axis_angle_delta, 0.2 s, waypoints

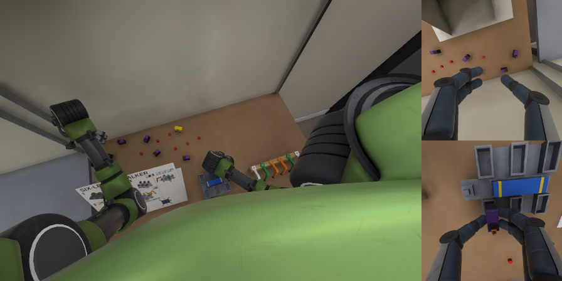R 262 -142 87, 0 6 -100, -1 100 6, 15, tips 0 -15 145, 12 17 146, -12 17 146. L 511 361 325, -2 -4 -100, 40 92 -5, 31, tips 0 25 146, 12 -24 147, -12 -24 147. Base. Camera 87 -18 1006, 36 -12 -93, -32 -95 0

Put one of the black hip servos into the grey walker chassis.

right position: 0.0 0.0 -0.1; rotation: 0.53 -0.52 0.67 0.1; gripper: 0.1; thumb: 0.0 0.9 -0.4; index: 0.0 -0.8 -0.3; middle: 0.0 -0.7 -0.2
left position: 0.0 0.0 0.0; gripper: 3.1; thumb: 0.0 0.0 0.0; index: 0.0 0.0 0.0; middle: 0.0 0.0 0.0
base: 0.0 0.0 0.0
